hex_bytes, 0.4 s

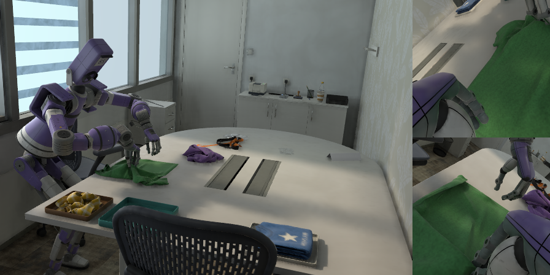R -356 719 2069, 1 100 0, 32 0 95, 0, tips 15 37 124, 22 51 126, 7 52 126, -13 47 121. L -280 720 2309, 0 100 0, -71 0 70, 22, tips 15 -28 124, 21 -66 125, 4 -66 125, -12 -66 122. Base. Camera 782, 1 26 97, 100 -6 0

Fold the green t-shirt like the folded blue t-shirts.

8008725ED800800800FFF800800800800800800800800800800800800800800800800800800C3D800800800800800800800800800800800800800800800
